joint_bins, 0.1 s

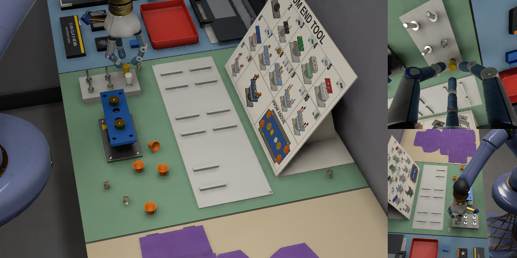R joints -11 36 30 96 -21 53 13, 467 265 73, -1 0 -100, 81 58 -1, 30, tips 0 -23 147, 20 11 147, -20 12 147. Torso joints 539. Base. Camera 231 -1067 1092, 22 69 -69, 95 -30 0

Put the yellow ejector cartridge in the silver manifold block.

128 128 128 128 128 128 128 53 128 128 128 128 128 128 128 128 128 128 128 128 128
